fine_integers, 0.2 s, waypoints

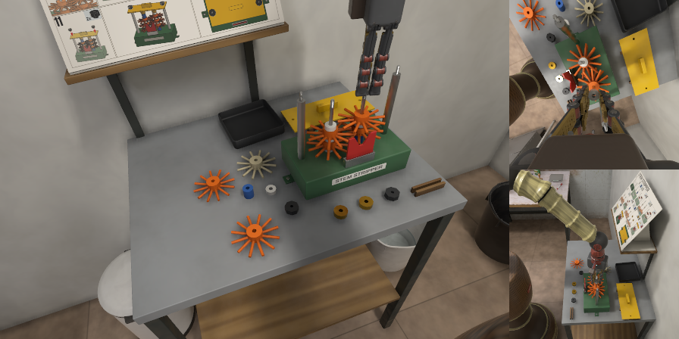R 621 -49 210, 0 0 -100, 96 -27 0, 21. Base. Camera 125 263 545, 70 -9 -71, -24 -97 -11
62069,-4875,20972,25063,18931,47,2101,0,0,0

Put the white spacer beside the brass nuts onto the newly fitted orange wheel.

62143,-4890,20721,25724,18023,41,1260,11,3,0
